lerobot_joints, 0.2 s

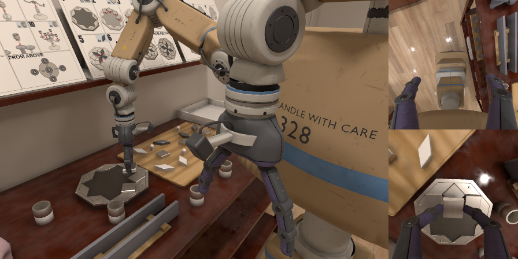R joints -16 122 -33 119 -32 6 59, 210 -539 837, -1 0 -100, 51 86 0, 37, tips 0 -27 146, 0 26 147. L joints 125 -15 -89 87 -84 32 -76, 283 -32 1032, 0 0 -100, 0 -100 0, 126, tips 0 75 146, 0 -74 147. Torso joints 468. Base. Camera 513 140 1276, -59 -70 -40, -77 64 1
{"right_j1.pos": -15.8, "right_j2.pos": 122.0, "right_j3.pos": -32.5, "right_j4.pos": 118.8, "right_j5.pos": -31.8, "right_j6.pos": 6.5, "right_j7.pos": 58.6, "right_grip.pos": 29, "right_thumb_x.pos": 0.0, "right_thumb_y.pos": -26.9, "right_thumb_z.pos": 145.7, "right_index_x.pos": 0.0, "right_index_y.pos": 26.4, "right_index_z.pos": 146.5, "left_j1.pos": 124.6, "left_j2.pos": -14.5, "left_j3.pos": -88.7, "left_j4.pos": 87.1, "left_j5.pos": -83.9, "left_j6.pos": 32.0, "left_j7.pos": -76.3, "left_grip.pos": 100, "left_thumb_x.pos": 0.0, "left_thumb_y.pos": 74.6, "left_thumb_z.pos": 146.0, "left_index_x.pos": 0.0, "left_index_y.pos": -74.1, "left_index_z.pos": 146.5, "t1.pos": 468.3, "forward.pos": 0.0, "left.pos": 0.0, "turn_left.pos": 0.0}

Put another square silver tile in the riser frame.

{"right_j1.pos": -21.8, "right_j2.pos": 122.7, "right_j3.pos": -25.8, "right_j4.pos": 117.4, "right_j5.pos": -31.6, "right_j6.pos": 6.7, "right_j7.pos": 52.0, "right_grip.pos": 17, "right_thumb_x.pos": 0.0, "right_thumb_y.pos": -20.4, "right_thumb_z.pos": 143.9, "right_index_x.pos": 0.0, "right_index_y.pos": 16.6, "right_index_z.pos": 144.2, "left_j1.pos": 124.1, "left_j2.pos": -14.5, "left_j3.pos": -88.9, "left_j4.pos": 87.3, "left_j5.pos": -83.7, "left_j6.pos": 31.6, "left_j7.pos": -76.1, "left_grip.pos": 100, "left_thumb_x.pos": 0.0, "left_thumb_y.pos": 74.6, "left_thumb_z.pos": 146.0, "left_index_x.pos": 0.0, "left_index_y.pos": -74.1, "left_index_z.pos": 146.5, "t1.pos": 471.0, "forward.pos": 0.0, "left.pos": 0.0, "turn_left.pos": 0.0}
